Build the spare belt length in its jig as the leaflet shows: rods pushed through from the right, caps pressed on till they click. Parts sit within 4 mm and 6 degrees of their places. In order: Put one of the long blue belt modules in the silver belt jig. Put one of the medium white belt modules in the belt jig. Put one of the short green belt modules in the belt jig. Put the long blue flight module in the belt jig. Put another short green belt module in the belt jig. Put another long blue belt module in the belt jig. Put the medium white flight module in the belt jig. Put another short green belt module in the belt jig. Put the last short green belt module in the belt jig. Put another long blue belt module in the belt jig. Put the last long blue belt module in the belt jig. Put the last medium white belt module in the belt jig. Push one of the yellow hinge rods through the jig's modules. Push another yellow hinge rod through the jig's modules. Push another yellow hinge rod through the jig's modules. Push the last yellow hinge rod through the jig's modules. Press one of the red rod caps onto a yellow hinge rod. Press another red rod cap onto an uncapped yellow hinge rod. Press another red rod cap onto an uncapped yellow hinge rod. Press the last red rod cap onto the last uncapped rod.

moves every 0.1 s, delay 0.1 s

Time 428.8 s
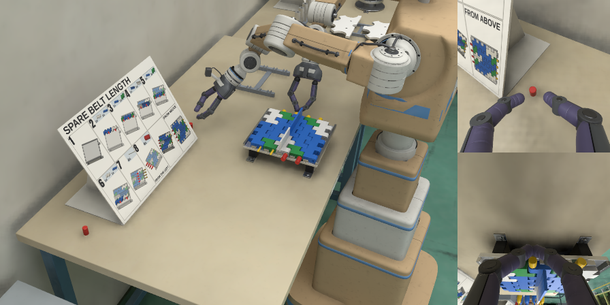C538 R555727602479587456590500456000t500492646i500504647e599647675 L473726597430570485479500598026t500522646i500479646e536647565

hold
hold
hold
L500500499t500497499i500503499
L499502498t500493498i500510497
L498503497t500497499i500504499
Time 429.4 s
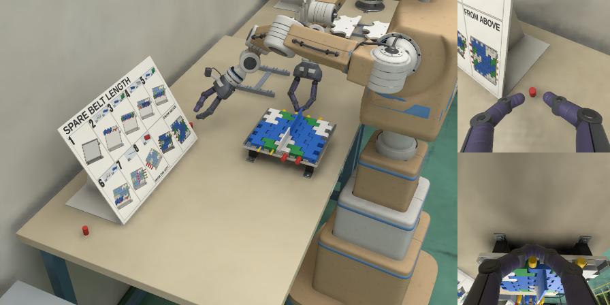C538 R555727602479587455590500456000t500492646i500504647e599646675 L473727597430570485479500598023t500520646i500481646e536647565

L498503497t500501501i500498501
L498503497
L498503498
L498503497e499509498
L499503497e499509498
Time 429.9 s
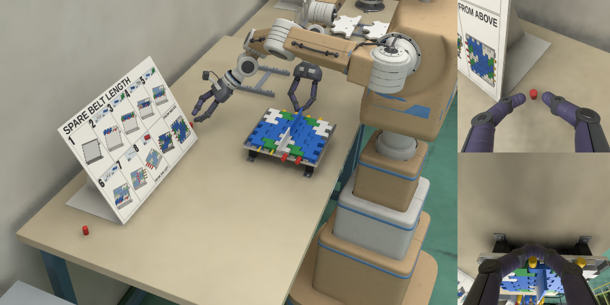C538 R555727602479587455590500456000t500492646i500504647e599646675 L471729596430570485479500598022t500519646i500481646e535649564

L499503497e499508497
L498503498
L498504498
L499504498
L499503498
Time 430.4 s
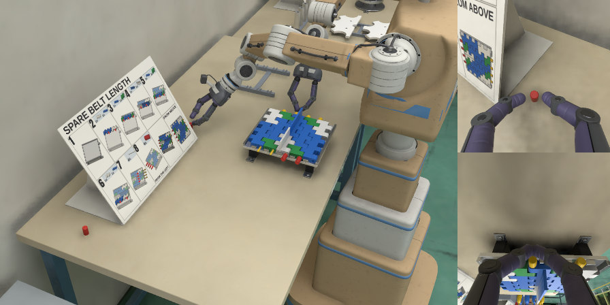C538 R555727602479587456590500456000t500492646i500504647e599646675 L469732595430570485479500598022t500520646i500481646e535653563

L498503498
L499504499e501511499
L499504499
L498504499
L498503499
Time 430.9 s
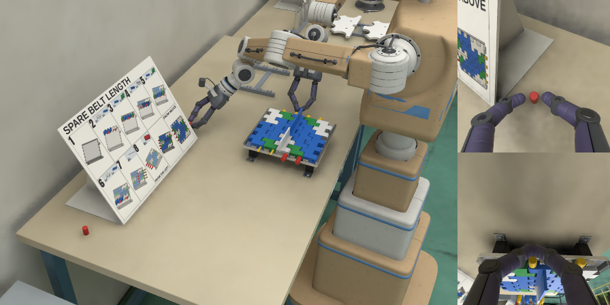C538 R555727602479587455590500456000t500492646i500504647e599647675 L468735595430570485479500598022t500520646i500481646e535656563

L499504499
L499503499
L500502499
hold
hold
